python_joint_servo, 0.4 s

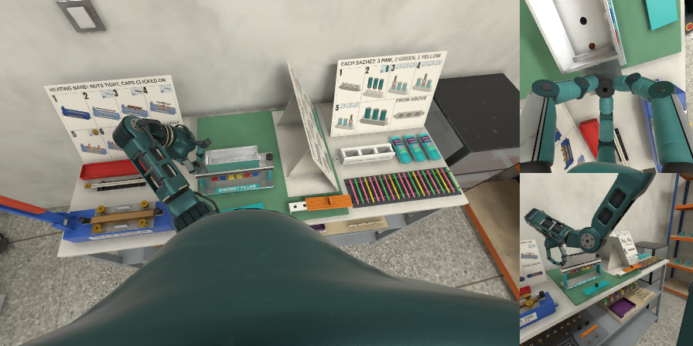R joints -32 30 85 -48 -106 -122, 500 157 163, -5 -16 -99, -69 72 -8, 19, tips 0 -20 150, 15 9 150, -14 8 150. Torso joints 748. Base. Head -7 62. Camera 94 -7 824, 47 -6 -88, -12 -99 0
arm.servo_j([-0.567, 0.531, 1.480, -0.831, -1.851, -2.125])
arm.gripper.move(0.019)
arm.move_thumb(0.000, -0.020, 0.150)
arm.move_index(0.015, 0.009, 0.150)
arm.move_middle(-0.014, 0.008, 0.150)
torso.move(0.748)
base.move(0.000, 0.000, 0.000)
head.move(-0.121, 1.082)

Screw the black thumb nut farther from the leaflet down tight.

arm.servo_j([-0.553, 0.385, 1.732, -0.623, -1.592, -2.576])
arm.gripper.move(0.021)
arm.move_thumb(0.000, -0.021, 0.151)
arm.move_middle(-0.014, 0.008, 0.151)
